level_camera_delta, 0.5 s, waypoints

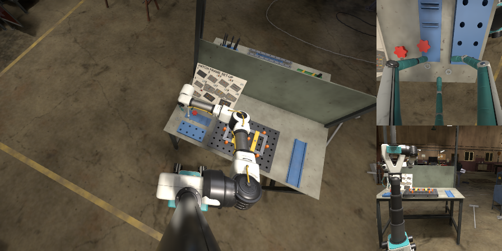R -7 1103 541, 0 100 0, -80 0 -60, 69, tips 0 -41 200, 36 20 199, -35 20 199. Base. Camera 2042, 0 93 36, 100 0 0

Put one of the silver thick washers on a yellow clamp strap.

R499499499500500500501t500501500i500500500m500500500 B544531500
